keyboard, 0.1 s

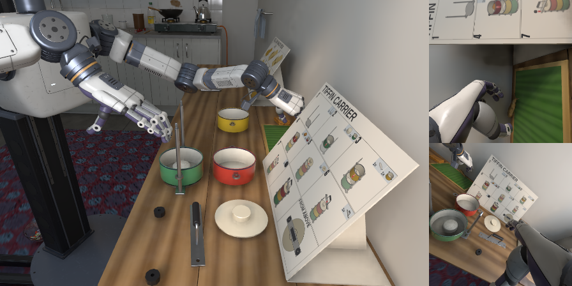R -172 264 518, 1 100 0, 100 -1 -9, 96, tips 15 -35 108, 21 127 109, 4 129 110, -13 129 106, -31 124 85. L 279 390 886, 41 81 41, -73 2 69, 58, tips 15 -10 125, 24 -83 125, 7 -83 125, -10 -40 66, -22 -39 59. Base. Camera 473, 0 47 88, 100 -1 0

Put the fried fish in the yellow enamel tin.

R> a5 f2 s9 j1 L> x1
